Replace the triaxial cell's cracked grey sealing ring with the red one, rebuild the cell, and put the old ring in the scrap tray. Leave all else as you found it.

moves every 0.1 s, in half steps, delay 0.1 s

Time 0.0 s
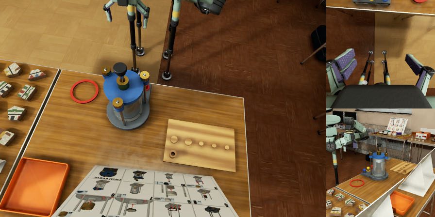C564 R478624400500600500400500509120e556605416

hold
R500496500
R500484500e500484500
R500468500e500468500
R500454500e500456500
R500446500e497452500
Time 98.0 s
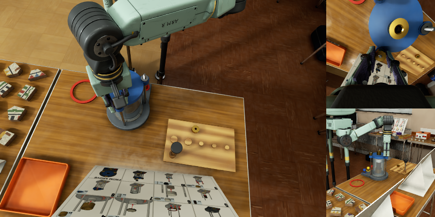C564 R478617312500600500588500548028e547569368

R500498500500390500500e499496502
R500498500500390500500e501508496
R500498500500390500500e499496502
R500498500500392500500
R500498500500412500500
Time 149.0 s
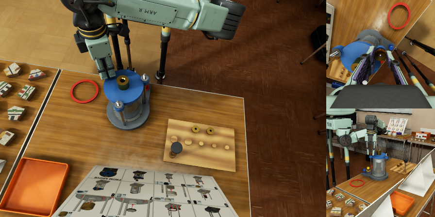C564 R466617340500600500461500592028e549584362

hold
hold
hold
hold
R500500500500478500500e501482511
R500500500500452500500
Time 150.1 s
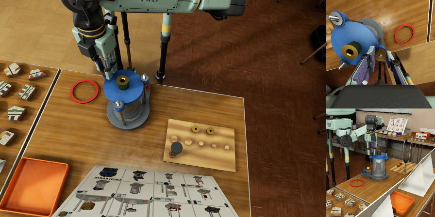C564 R465617340500600500407500536028e550572369

R501500498500388500500e500496503
R501500498500388500500e500496503
R501500498500388500500e499496504
R503500500500388500500e500504500
R503500500500390500500e501510496
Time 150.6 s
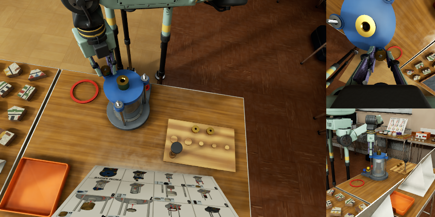C564 R465617340500600500420500440028e549567372

R503498500500392500500e501504498
R504498501498388499500e502500501
R503498502498390499500e500498503
R503498502500390500500e502496504
R503498502500388500500e500498503
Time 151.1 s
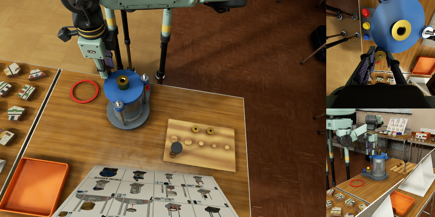C564 R465617340500600500506500400028e549568372

R503498502500390500500e501504498
R503498502500390500500e501508496
R503498502500390500500e500496503
R502498504500388500500e499496504
R502498504500388500500e500500500
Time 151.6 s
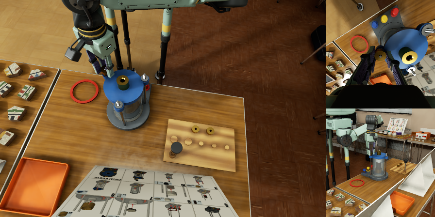C564 R465617340500600500582500442028e549568372

R502498504500390500500e498502499
R502498504500390500500e498500499
R500498503500388500500e500506497
R500498503500390500500e499496502
R500498503502388501500e499494504
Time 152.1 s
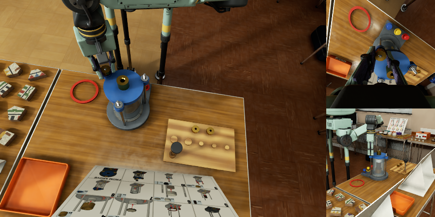C564 R466617340500600499589500546028e549568372

R500498503500390500500e500502500
R499498502500390500500e498488509
R499498502500392500500e497480513
R499500502500410500500e500486510
R500500500500436500500
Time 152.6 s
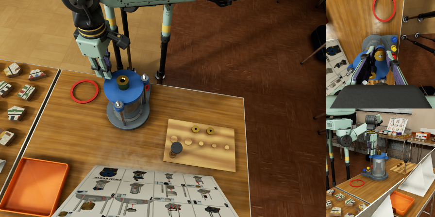C564 R466617340501600500511500599028e549565374

R500500500499466502500
hold
R500500500500498500500
hold
R500500500500500500514
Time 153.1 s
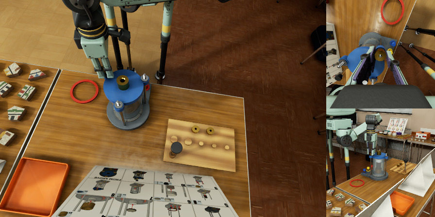C564 R466617340500600500489500599028e548563375

hold
hold
hold
R500500500500504500500
R500500500500522500500e506518487
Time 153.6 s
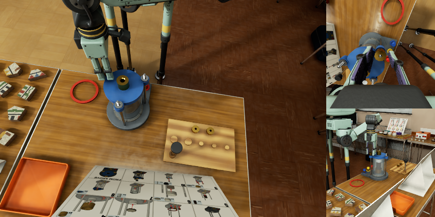C564 R466617340500600500490500599042e548563375

R500500500500546500500
R500500500500576500500
R500500500500598500500
R500500500500606500500e500564459
R500502500500610500500e497538475
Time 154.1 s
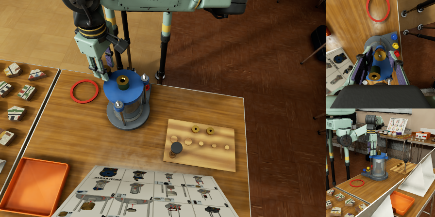C564 R466617340500600500539500592042e550572370

R500502500500610500500e498506496
R500500500500612497500e497502498
R500498500498608499500e497500498
R500500500500610500500e500494503
R500500500500612500500e501500498
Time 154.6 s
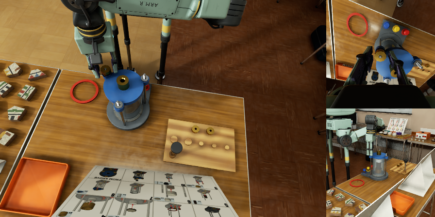C564 R466617340500600499600500508042e549577366

R500500500500610500500e500504497
R500500497500610500500e499498502
R500500500501612498500e498502499
R499500502501610498500e498502499
R500500500500610500500e500496503
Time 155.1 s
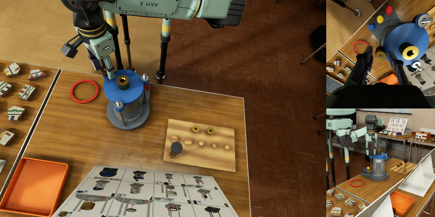C564 R466617340500600500560500420042e549577366

R500500500500610500500e502494504
R500500500500610500500e502498501
R500500500500608500500e500500500
R500500500500610500500e501502498
R500500500500610500500e500500500
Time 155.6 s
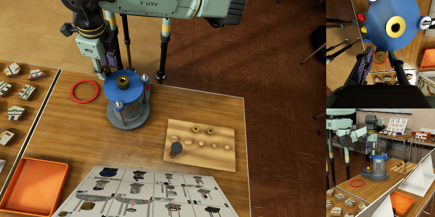C564 R466617340500600500467500406042e549576366

R500500500500612500500e498500499
R500500500501612498500e498500499
R500500500500610500500e498500499
R500500500500610500500e500500500
R500500500500610500500e500500500
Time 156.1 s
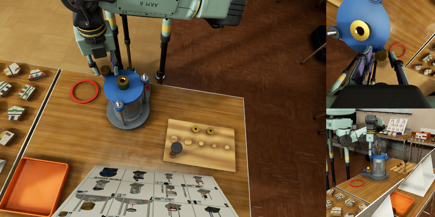C564 R466617340500600500402500478042e549577366

R500500500501610498500e500500500
R500500500500610500500e500500500
R500500500500610500500e499510494
R500500500500606500500
R500500500500588500500
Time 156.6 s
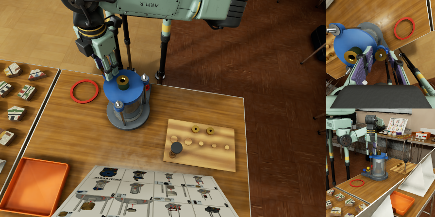C564 R466617340500600500428500570042e550578366

R500500500500564500500
R500500500498534499500e496512492
hold
hold
R500500500500500500478
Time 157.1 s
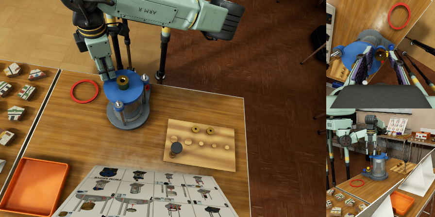C564 R466617340500600499461501592042e548585362

hold
hold
hold
hold
hold
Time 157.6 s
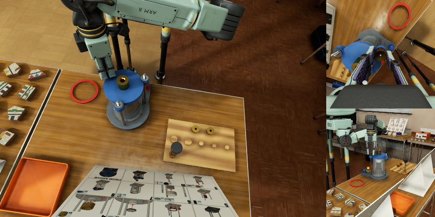C564 R466617340500600499461501592029e548585362

hold
hold
hold
hold
R500500500500478500500
R500500500500452500500
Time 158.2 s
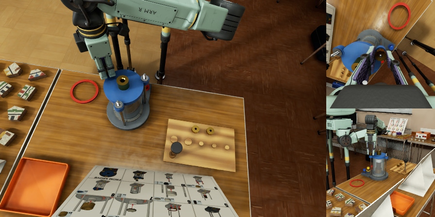C564 R466617340500600499460501592028e548585362

R500500500500422500500
R500500500500402500500e505442535
R500500500500394500500
R500500500500392500500
R500500500500390500500e500464523
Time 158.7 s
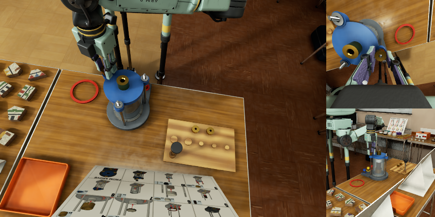C564 R466617340501600500407501536028e549573368

R500500500500390500500e501490508
R501500498499390502500e501492506
R501500498499388502500e502496504
R501500498499388502500e503502500
R503500500500388500500e502504501
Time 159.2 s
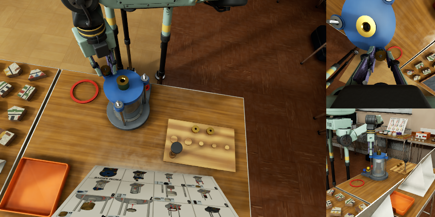C564 R465617340500600500419500441028e549568372

R503500500500388500500e500500503
R503500500500392500500e502498504
R503500500500390500500e502496504
R502498501500388500500e500498503
R502498501498388499500e501506498
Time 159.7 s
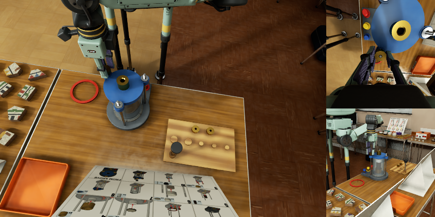C564 R465617340500600500505500400028e549567372

R503498500498388499500e501508496
R503498500500390500500e501502498
R502498501500390500500e502496501
R502498501500388500500e500496503
R502498501500390500500e501496506
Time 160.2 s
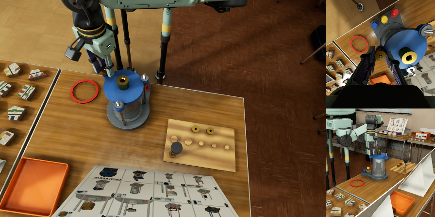C564 R465616340500600500587500450028e549568372

R502498501500388500500e500498503
R502498501500390500500e501504498
R502500501500390500500e501506496
R502500501500388500500e500496503
R502500501500388500500e500496503
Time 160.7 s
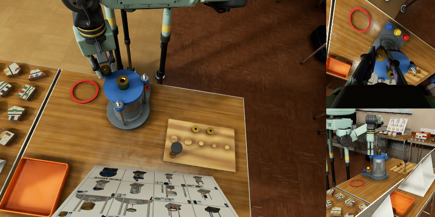C564 R466616340500600500589500546028e549568372

R502500501500388500500e500500500
R502500501500388500500e499492507
R502500501500394500500
R502500501500412500500e495468522
R502500501500436500500e500496503
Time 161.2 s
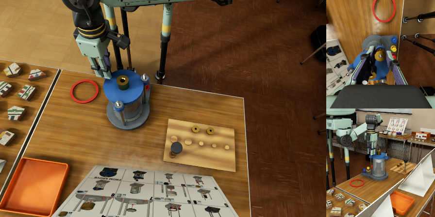C564 R466616340500600500511500599028e549565374

R502500501500466500500
R502500501500488500500e500508497
hold
hold
R502500501500500500514
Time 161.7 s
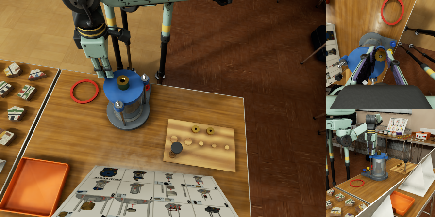C564 R466616340500600500489500599028e549565374

hold
hold
hold
R498500499498506499500
R498500499498524499500
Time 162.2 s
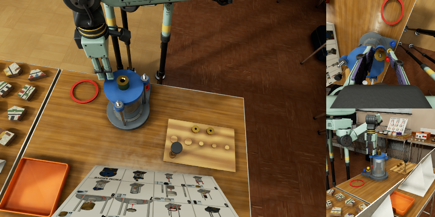C564 R466616340500600500489500599042e549564374

R500500500500546500500
R500500500500574500500
R500500500500596500500e501560460
R500500500501608498500e500558462
R500500500501610498500e498528480
